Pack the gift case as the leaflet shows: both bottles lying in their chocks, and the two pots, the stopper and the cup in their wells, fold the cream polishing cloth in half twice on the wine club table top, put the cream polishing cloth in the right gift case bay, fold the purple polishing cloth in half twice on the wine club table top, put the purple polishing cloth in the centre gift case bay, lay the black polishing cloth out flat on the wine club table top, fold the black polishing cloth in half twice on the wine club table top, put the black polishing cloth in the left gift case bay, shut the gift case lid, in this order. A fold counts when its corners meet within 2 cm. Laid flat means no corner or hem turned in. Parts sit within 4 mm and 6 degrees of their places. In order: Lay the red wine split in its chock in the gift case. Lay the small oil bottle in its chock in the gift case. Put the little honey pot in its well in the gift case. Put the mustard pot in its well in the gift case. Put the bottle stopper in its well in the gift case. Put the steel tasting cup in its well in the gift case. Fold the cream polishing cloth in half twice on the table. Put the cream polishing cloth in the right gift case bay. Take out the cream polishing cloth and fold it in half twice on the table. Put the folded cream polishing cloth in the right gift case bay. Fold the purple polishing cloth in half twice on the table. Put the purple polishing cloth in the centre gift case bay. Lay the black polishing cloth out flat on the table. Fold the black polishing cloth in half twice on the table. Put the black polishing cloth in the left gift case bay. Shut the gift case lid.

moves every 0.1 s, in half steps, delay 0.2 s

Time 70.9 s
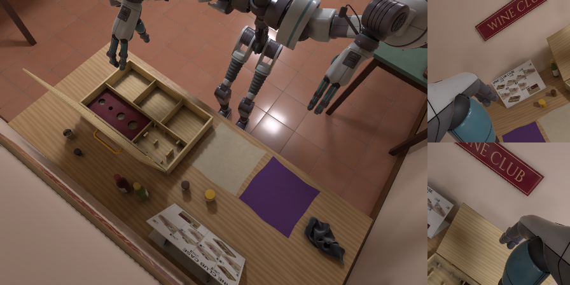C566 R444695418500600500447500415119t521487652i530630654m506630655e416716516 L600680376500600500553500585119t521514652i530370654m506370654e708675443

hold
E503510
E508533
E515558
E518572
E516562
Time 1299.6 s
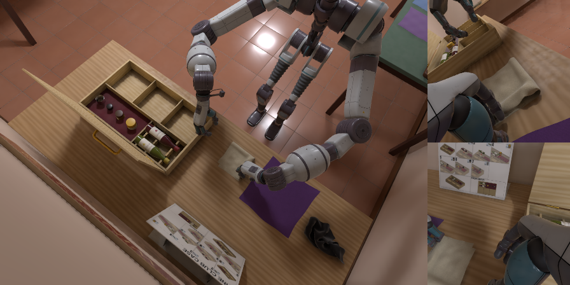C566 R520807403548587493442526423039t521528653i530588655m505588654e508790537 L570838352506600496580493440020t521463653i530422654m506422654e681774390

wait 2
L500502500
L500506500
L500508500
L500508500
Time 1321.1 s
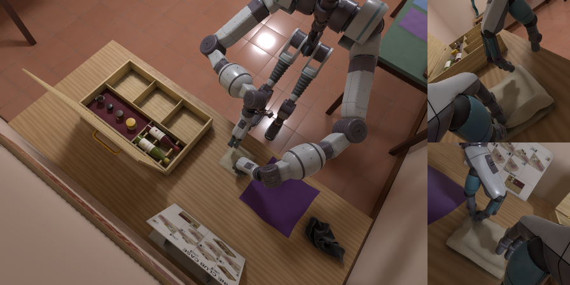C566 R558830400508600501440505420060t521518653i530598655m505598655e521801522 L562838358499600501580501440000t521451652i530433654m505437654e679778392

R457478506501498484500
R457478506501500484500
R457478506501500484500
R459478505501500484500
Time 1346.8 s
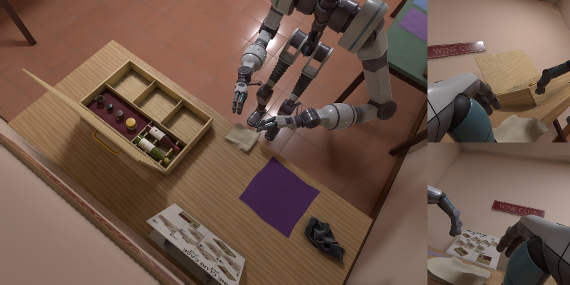C566 R560835445487546412469414459075t521510653i530605655m505606654e616839608 L591829418429570495565569533074t521489654i530395654m506395654e758818451

Re480496510
hold
Re486498508
hold
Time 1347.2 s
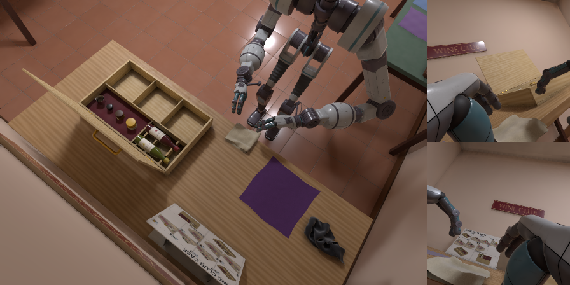C566 R559835445487546412469414459075t521510653i530605655m505606654e610838610 L590829417429570494565569533074t521489654i530395654m506395654e757818452

Re485498506
hold
hold
Re491498504
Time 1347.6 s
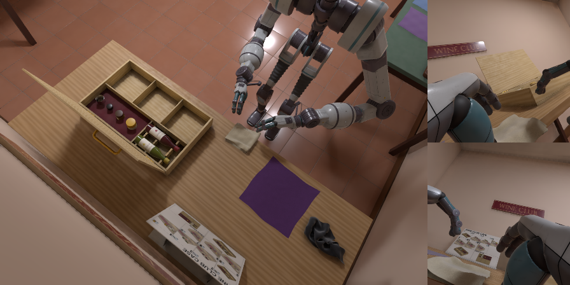C566 R559835445487547412469414459075t521510653i530605655m505606654e608838611 L590829418429570494565569533074t521489654i530395654m506395654e757818452

hold
hold
Re492498503
hold
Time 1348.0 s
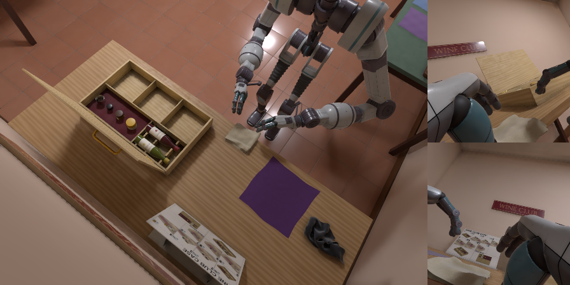C566 R560835445487547412469414459075t521510653i530605655m505606654e606838612 L590829417429570494565569533074t521489654i530395654m506395654e757818452

hold
Re492500503
Lm500499500
R505504496 L502504503500494507500
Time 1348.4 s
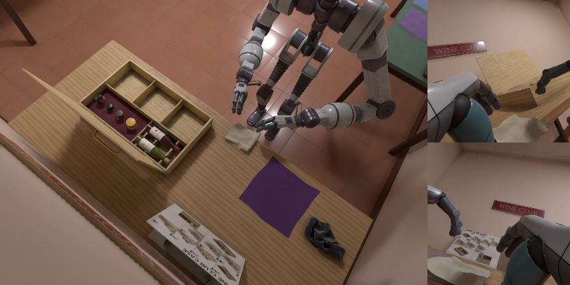C566 R560835445487547412469414459075t521510653i530605655m505606654e605837612 L590829418429570494565569533074t521489654i530395654m506395654e757818452

R510508493498500501500 L507510507501488514500
R513512491 L510518510499484516500
R513510488497500502500 L507518507496484515500
R511512485e501506487 L501522504495486514500
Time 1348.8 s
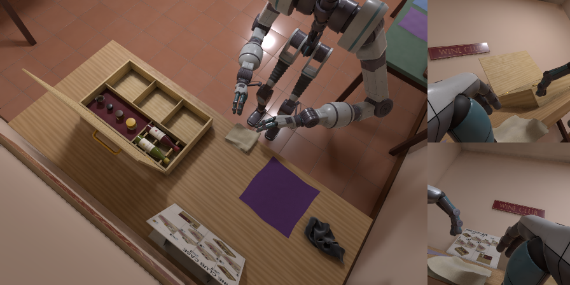C566 R560836444487546412469414459075t521510653i530605655m505606654e605838612 L591830418426567492560571536074t521489654i530395654m506395654e757822459

R510514483 L497528502495486511500
R510514483 L494528502494488509500
R511514485498500501500 L495528504493488510500
R511514485 L495526504493488510500
